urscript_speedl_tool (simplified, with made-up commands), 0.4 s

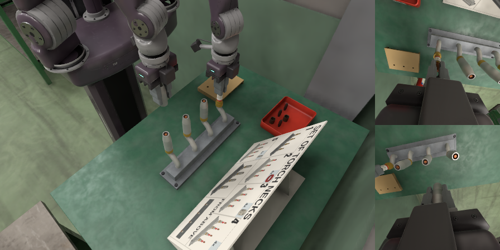R -91 480 459, 0 100 0, -67 0 -74, 25. L 80 551 549, -1 100 0, -68 0 -74, 9. Base. Camera 1581, -4 80 60, 100 5 0

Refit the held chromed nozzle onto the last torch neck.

right: speedl(in_tool([0.000, 0.000, 0.000, 0.00, 0.00, 0.00]), a=5)
right: rq_move(218)
left: speedl(in_tool([0.001, 0.000, -0.005, 0.00, 0.00, 0.00]), a=5)
left: rq_move(189)
set_base([0.000, 0.000, 0.000])
